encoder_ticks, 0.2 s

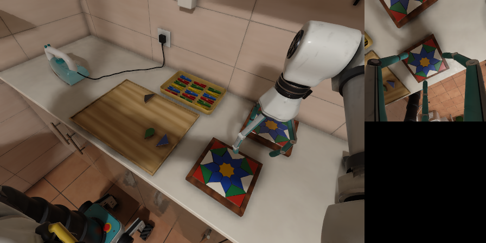R joints 86 73 -78 83 -92 98 -20, 506 -475 176, 0 1 -100, -87 -49 0, 106, tips 0 -60 199, 51 30 200, -51 30 200. Torso joints 440. Base. Camera 144 -430 598, 56 31 -76, 54 -84 5
3025,2884,1162,2996,1000,3159,1824,106,0,-60,199,51,30,200,-51,30,200,440,0,0,2048

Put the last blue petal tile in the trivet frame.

3044,2859,1170,2961,991,3184,1813,117,0,-65,199,56,33,200,-56,32,200,440,0,0,2048
